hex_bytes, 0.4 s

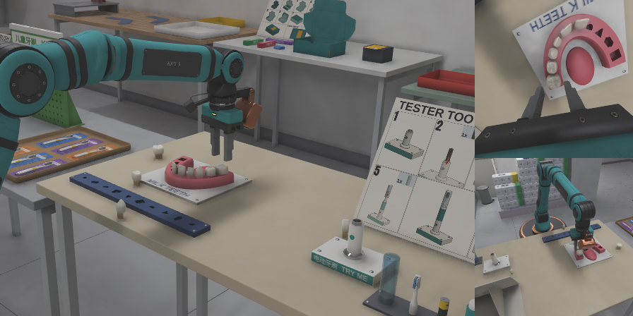R -27 517 1444, 1 100 0, -63 0 78, 40. Camera 1404, 1 34 94, 100 -2 0

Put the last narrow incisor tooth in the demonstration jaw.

7F17947ED80280481DA38
